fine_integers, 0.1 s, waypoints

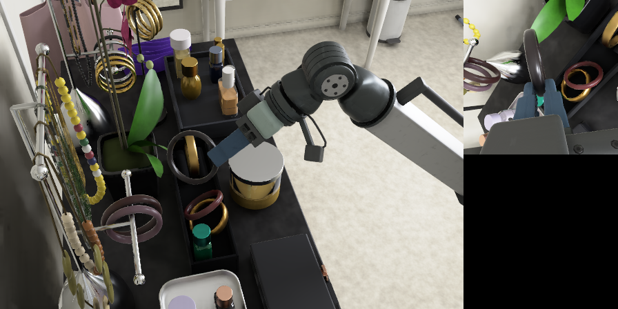R 194 947 1531, 4 73 -68, 71 -50 -50, 13. Camera -348 1059 2147, 65 -16 -74, -23 -97 1
19360,94710,153093,-21915,-8904,-4327,1275

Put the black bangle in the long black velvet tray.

20525,94347,150231,-23493,-3844,-1959,0
